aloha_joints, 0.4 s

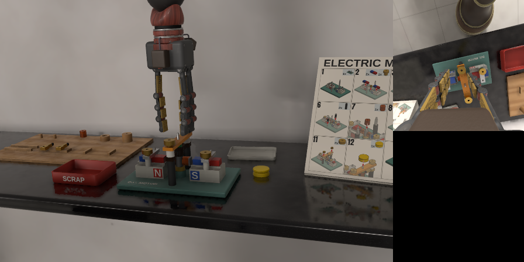R joints 53 24 32 84 0 40 153, 393 -482 155, 1 -1 -100, 45 89 0, 48. Torso joints 397. Camera -516 -565 376, 97 4 -26, 3 -100 -5
[0.928, 0.412, 0.562, 1.466, 0.003, 0.690, 2.679, 0.36, 0.397]

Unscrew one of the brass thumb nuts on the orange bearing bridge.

[0.921, 0.387, 0.578, 1.501, 0.003, 0.666, 2.922, 0.36, 0.397]
